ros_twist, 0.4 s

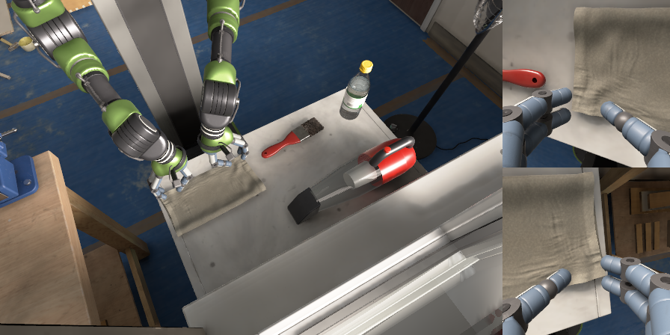R 439 -151 844, 14 -30 -94, -3 -95 30, 30, tips 0 -24 146, 12 23 147, -12 23 147. L 435 49 845, 12 30 -95, 6 -95 -30, 29, tips 0 24 145, 12 -23 147, -12 -23 146. Camera 866 -78 1633, -43 18 -89, 46 89 -5

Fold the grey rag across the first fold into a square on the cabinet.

right_twist: {linear: {x: 0.041, y: -0.010, z: 0.081}, angular: {x: 0.42, y: -0.12, z: 0.07}}
right_gripper: {position: 0.030}
right_thumb: {thumb_x: 0.000, thumb_y: 0.000, thumb_z: 0.000}
right_index: {index_x: 0.000, index_y: 0.000, index_z: 0.000}
right_middle: {middle_x: 0.000, middle_y: 0.000, middle_z: 0.000}
left_twist: {linear: {x: 0.041, y: -0.009, z: 0.080}, angular: {x: -0.40, y: -0.15, z: -0.09}}
left_gripper: {position: 0.029}
left_thumb: {thumb_x: 0.000, thumb_y: 0.000, thumb_z: 0.000}
left_index: {index_x: 0.000, index_y: 0.000, index_z: 0.000}
left_middle: {middle_x: 0.000, middle_y: 0.000, middle_z: 0.000}
